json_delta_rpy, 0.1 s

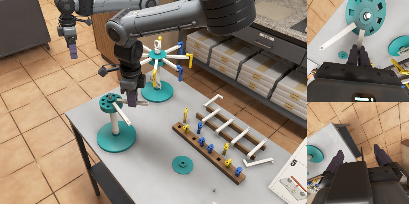R 608 -210 1024, 9 0 -100, 0 -100 0, 94. L 467 215 1015, 0 0 -100, -54 -84 -1, 11. Base. Camera 643 820 1594, -28 -68 -68, -92 39 0

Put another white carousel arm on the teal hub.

{"left": {"position": {"x": -1.9, "y": -3.0, "z": 0.1}, "rotation": {"roll": 0.0, "pitch": 0.0, "yaw": 2.6}, "grip": 0.00}}
